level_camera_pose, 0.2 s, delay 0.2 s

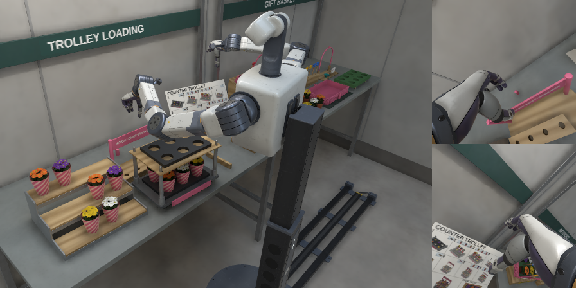R 20 645 1905, -20 90 38, -43 -43 79, 96, tips 15 -12 123, 21 106 124, 4 106 125, -13 107 122, -28 104 102. L -354 837 1592, 0 100 1, 74 1 -67, 54, tips 15 -12 124, 24 -81 126, 7 -82 126, -10 -40 66, -21 -39 59. Base. Camera 1132, 3 53 85, 100 -6 0
R505661726480590538457457579096t500500500i500500500m500500500r500500500l500500500 L412709648500600501574501433054t500500500i500500500m500500500r500500500l500500500 B500500500

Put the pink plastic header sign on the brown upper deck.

R506662727480591537457457580096 L412709649500600501574501433054 B500501499
